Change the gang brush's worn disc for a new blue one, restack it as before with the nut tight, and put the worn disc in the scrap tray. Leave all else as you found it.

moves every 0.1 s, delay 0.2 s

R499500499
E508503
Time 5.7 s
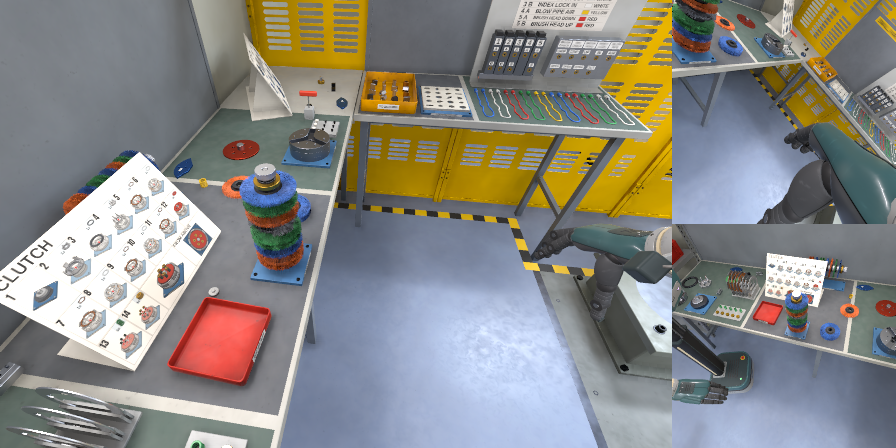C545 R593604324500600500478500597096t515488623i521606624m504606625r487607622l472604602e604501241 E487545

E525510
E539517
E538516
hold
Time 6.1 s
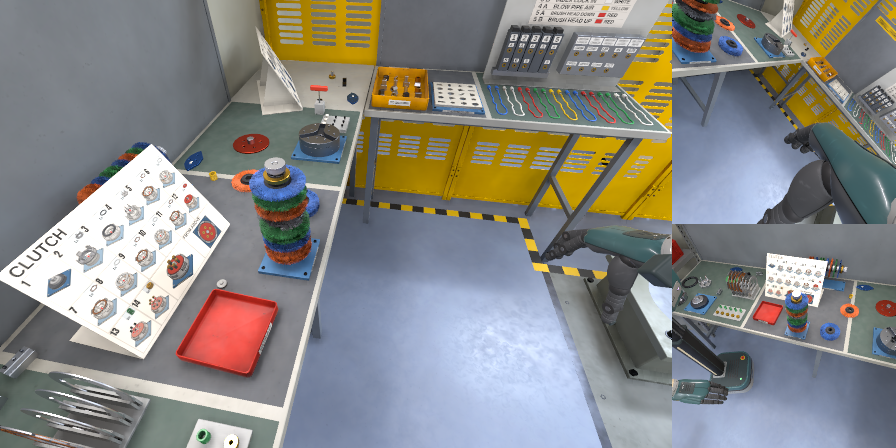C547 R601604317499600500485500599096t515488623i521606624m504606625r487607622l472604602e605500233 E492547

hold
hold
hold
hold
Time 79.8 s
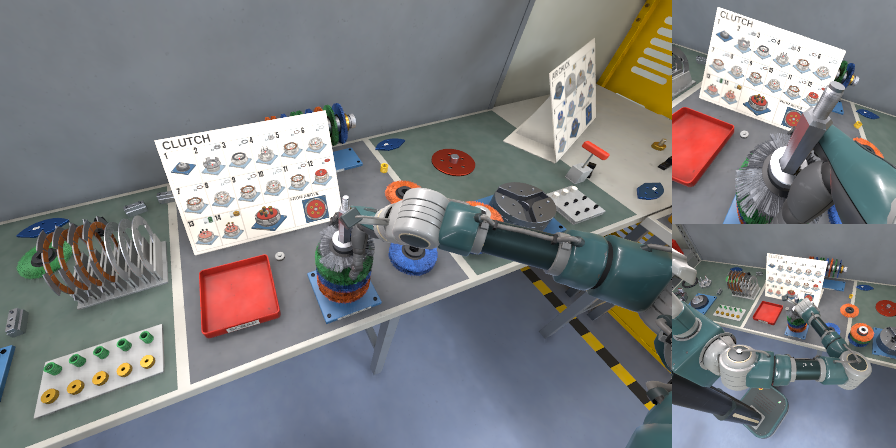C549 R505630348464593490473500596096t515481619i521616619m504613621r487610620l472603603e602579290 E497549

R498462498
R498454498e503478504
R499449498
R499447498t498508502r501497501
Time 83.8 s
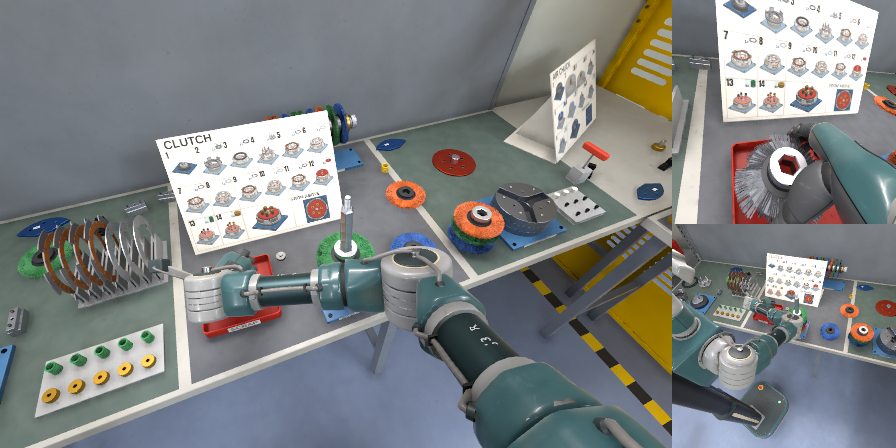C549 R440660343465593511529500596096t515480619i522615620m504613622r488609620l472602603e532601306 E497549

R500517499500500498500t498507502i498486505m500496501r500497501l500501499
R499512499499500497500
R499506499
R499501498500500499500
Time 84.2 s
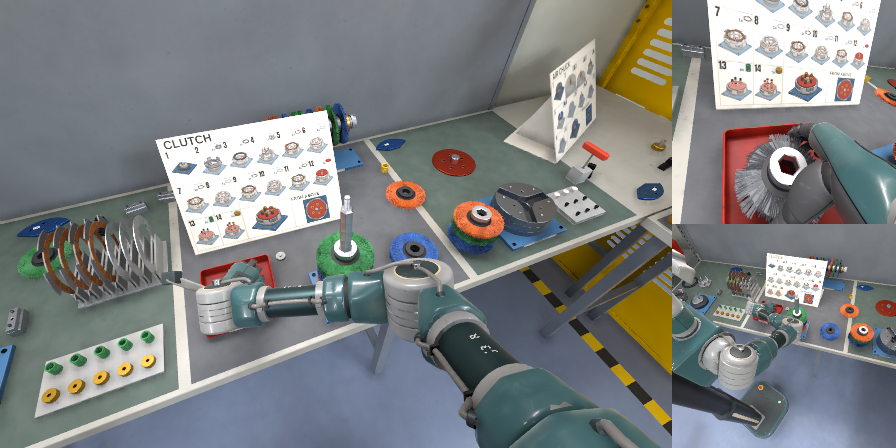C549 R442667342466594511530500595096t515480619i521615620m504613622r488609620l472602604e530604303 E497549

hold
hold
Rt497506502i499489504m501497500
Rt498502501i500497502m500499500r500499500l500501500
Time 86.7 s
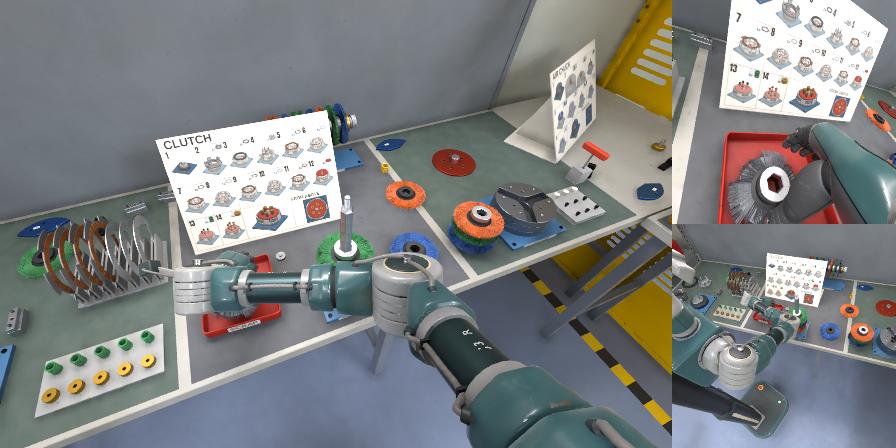C549 R441657342486599504521499598087t515493624i521594625m504595625r488596622l473594608e525600305 E497549

R498492500498496491500t500509500i500496500m500495500r500495500
R499495499499498494500t500502500m500499500r500497500
Rt500506501i500496500m500498500
Rt500502500i500499500m500499500
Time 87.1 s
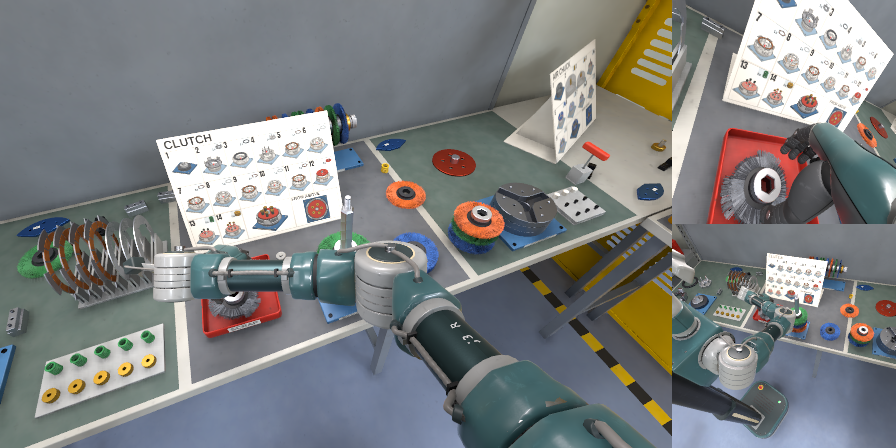C549 R441654342500600500516500599068t515503624i521586625m504586625r488586621l473586610e520596306 E497549

Rt500503500m500499500
Rt500502499
R500501499t500503500
R501506498t500504500i500497500m500498500
R501512498t501510500i500494500m500497500
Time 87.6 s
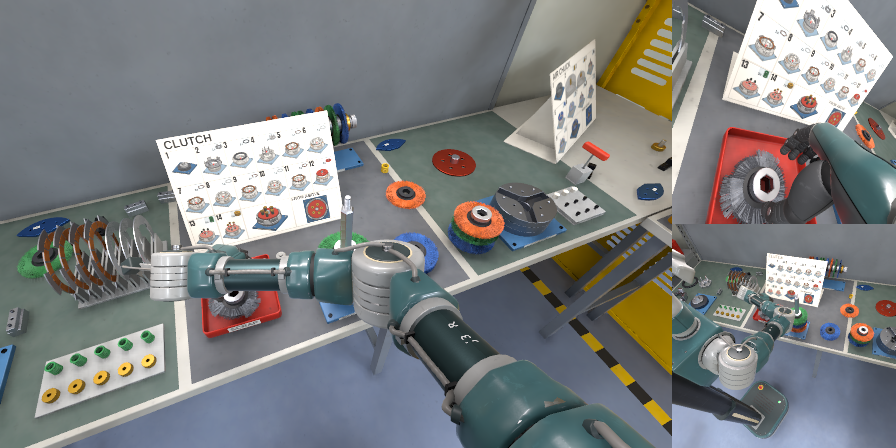C549 R441654342500600500516500599063t515507624i521584625m504585625r488585621l473587610e519596306 E497549

R501515498t500501500i501500500m499500500
R501514497m500501500e499503498
R501513497
R500512499
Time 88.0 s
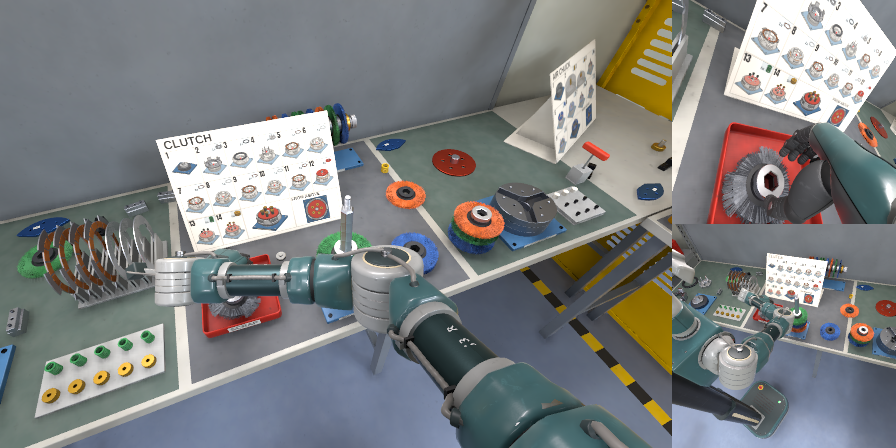C549 R441659342500600500516500599055t515512625i521582626m504583625r488585621l473587610e519598305 E497549

R500512499
R500510499e500508494
R500505499
hold
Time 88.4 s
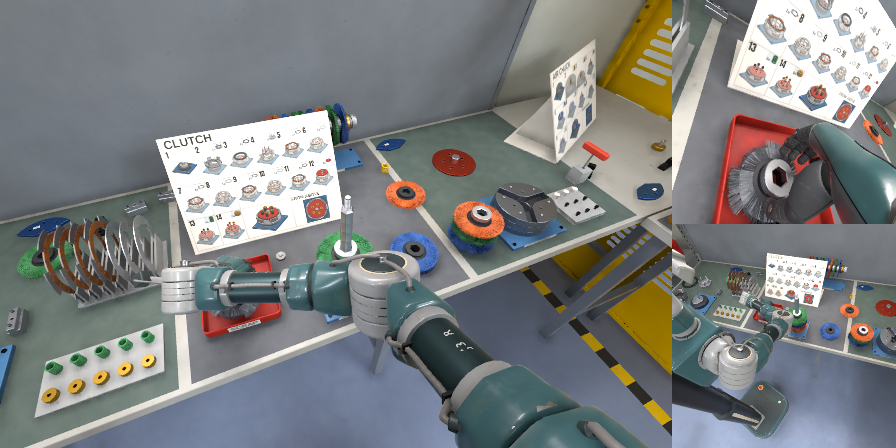C549 R441664341500600500516500599059t515510625i521584625m504584625r488585621l473587610e519600303 E497549

hold
Rt500503500i500497500m500497500r500497500l500498500
Rt500505500i500495500m500495500r500495500l500496500
R500500499m500495500r500495500
Rt500504500i500495500m500495500r500495500l500497500
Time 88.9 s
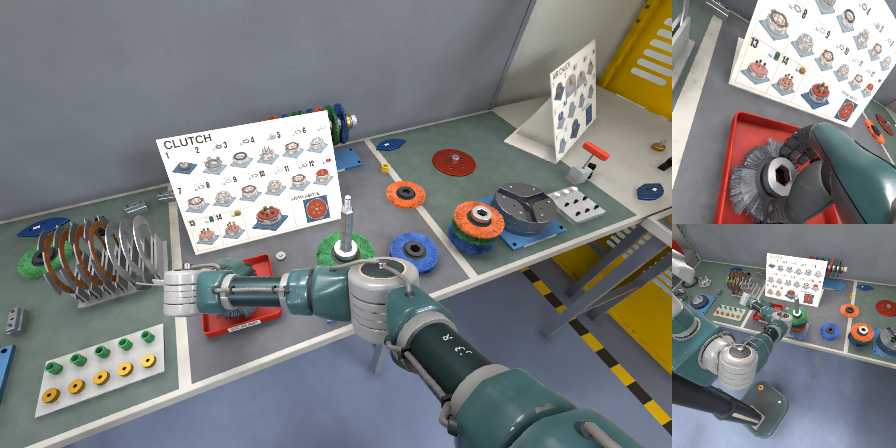C549 R441665341500600500516500599056t515511625i521582625m504582625r488583621l473585610e518601302 E497549

Rt500504500i500495500m500495500r500495500l500497500
Rt500504500i500495500m500495500r500495500l500497500
Rt500504500i500495500m500495500r500495500l500497500
Rt500503500i499498500m500499500r500494500l500494500
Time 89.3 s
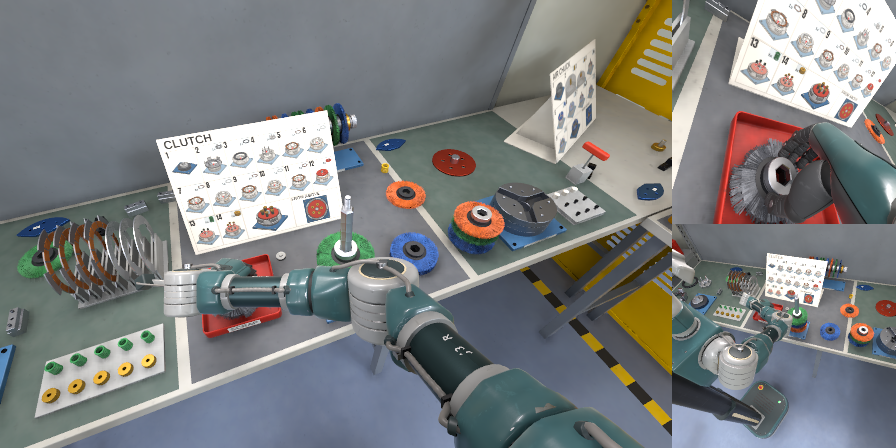C549 R441665341500600500516500599044t515516625i521575626m504575625r488576622l473580610e518601302 E497549

Rt501509498i499496499m500499499l500493500
Rt501516497i499494499m500498499
Rt501516497i500492498m500496499
Rt500515497i500490498m500494498r500498500l500498500
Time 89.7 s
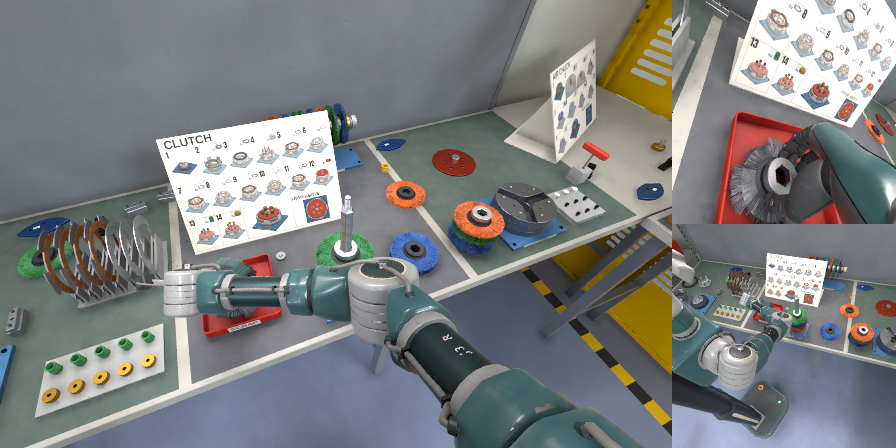C549 R441665341500600500516500599042t515518624i521575626m504576625r488570622l473573610e518601302 E497549

Ri500489498
Rm500493499
Rm500494499
R500498499
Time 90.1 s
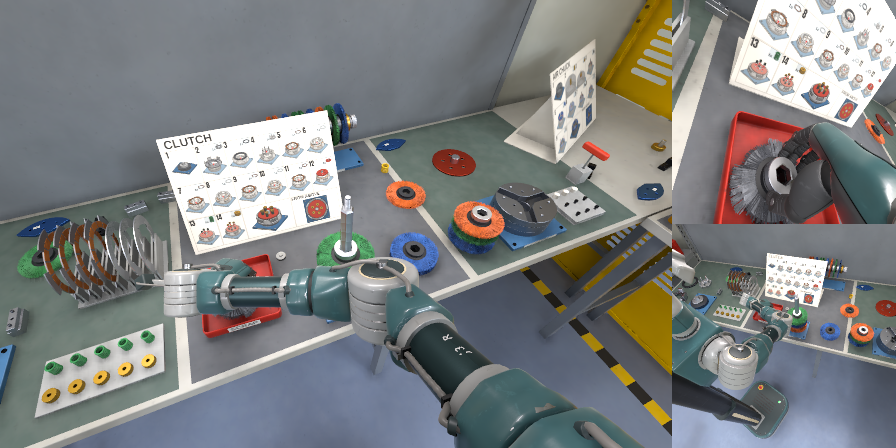C549 R441665341500600500516500599041t515518624i521574625m504575625r488568621l473571610e518601302 E497549

R501493499
R501486499
R501475500
R500466499
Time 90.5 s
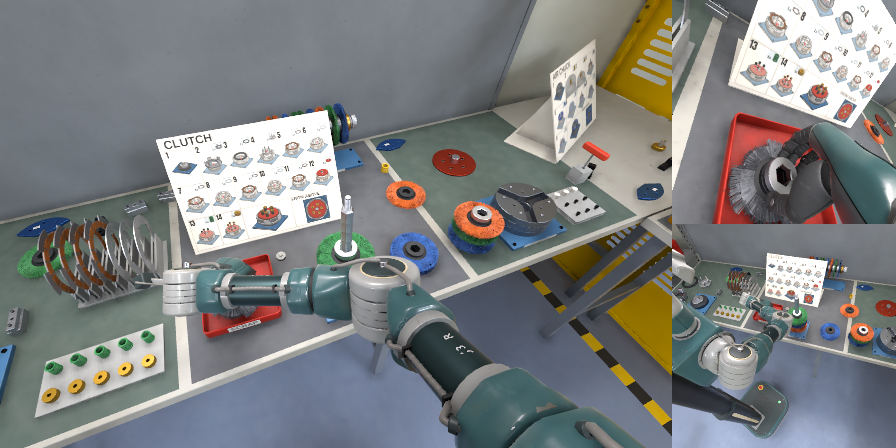C549 R442663341500600500516500599041t515518624i521574625m504575625r488568621l473571610e519600303 E497549

R500458499500499500500
R500453499500498500500e504480512
R501450499e504474514
R502451500500499500500e503467516
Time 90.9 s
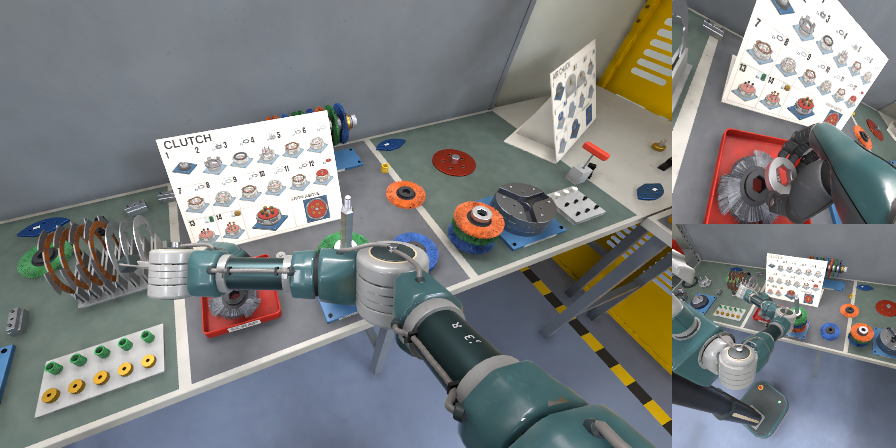C549 R441645341499600500514500599041t515518624i521574625m504575625r488568621l473571610e521594307 E497549

R503451501500498500500e505460517
R506451501e507457516
R510452501500498499500e509456514
R514454503e513454512
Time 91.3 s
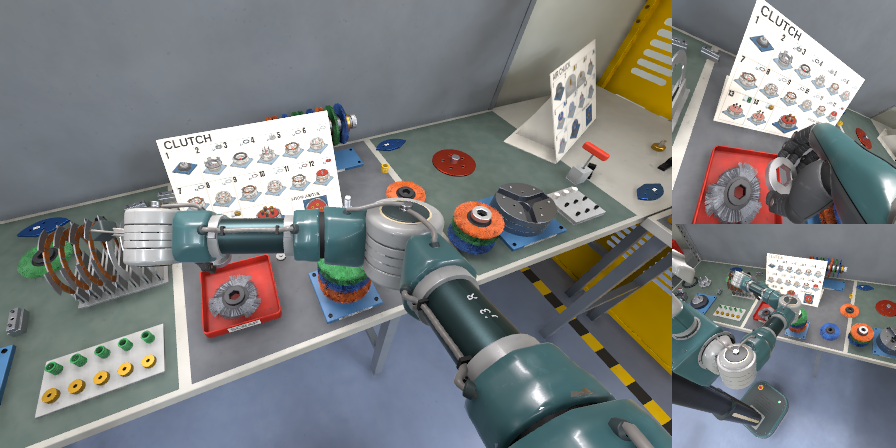C549 R443624342499600501512499599041t515518624i521574625m504575625r488568621l473571610e524578314 E497549

R518455504499498500500e520455510
R522457505499498500500e525465507
R528459507500498500500
R534462509500498499500
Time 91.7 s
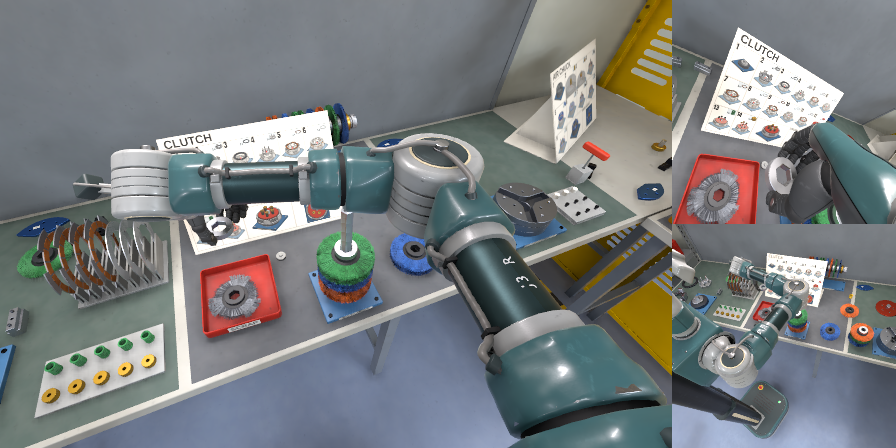C549 R450604344499600500509500600041t515518624i521574625m504575625r488568621l473571610e532559319 E497549

R544466512499497499500
R553469514499497500500
R560476516500498500500e558492494
R562484516500497499500e559493489
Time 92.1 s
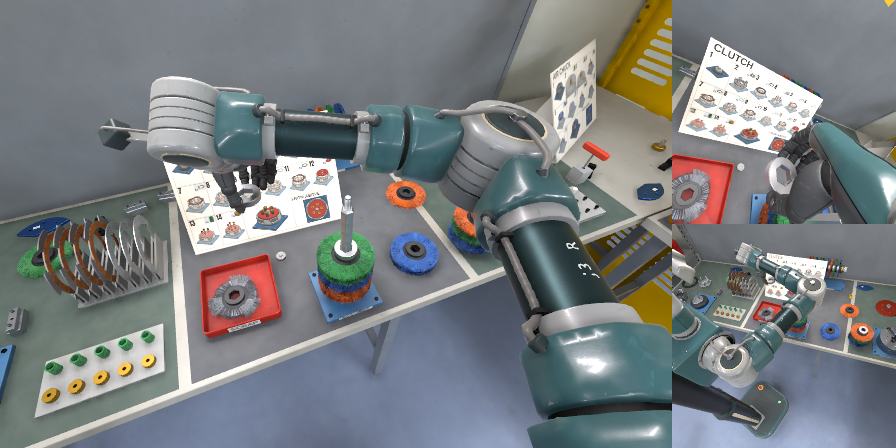C549 R469589349499600500505500600041t515518624i521574625m504575625r488568621l473571610e550553319 E497549

R562491516e560498484
R563496516499498500500e557504480
R563498517499498500500
R562501517500497499500
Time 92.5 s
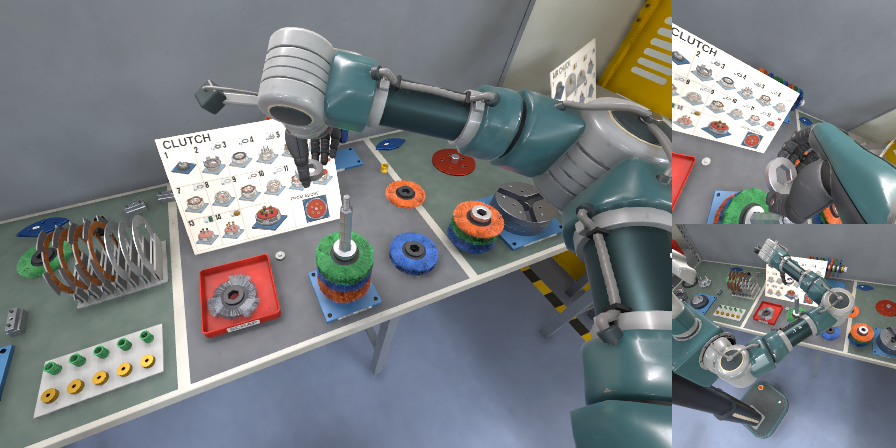C549 R496584357499600500501500600041t515518624i521574625m504575625r488568621l473571610e575552313 E497549

R562504516500497499500
R562508516500498500500
R560517516500498500500
R557526515500497500500
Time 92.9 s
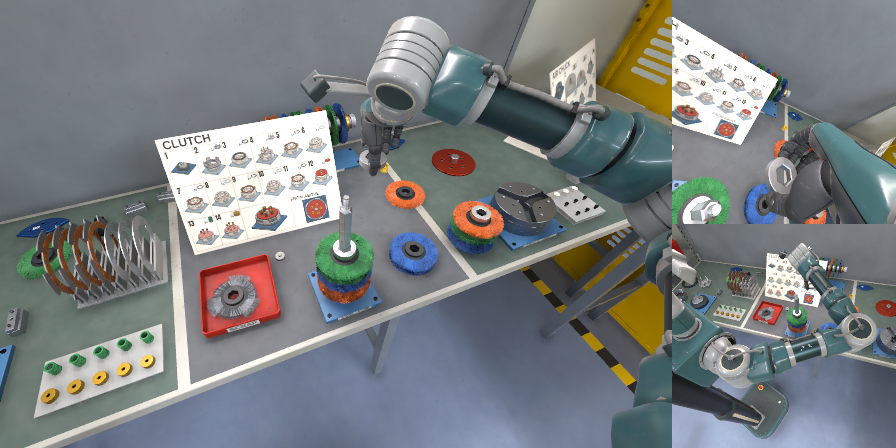C549 R523586365499600500497500600041t515518624i521574625m504575625r488568621l473571610e596556301 E497549

R550536513500497500500
R543545511500497500500
R533554508500497499500
R524559505501497500500
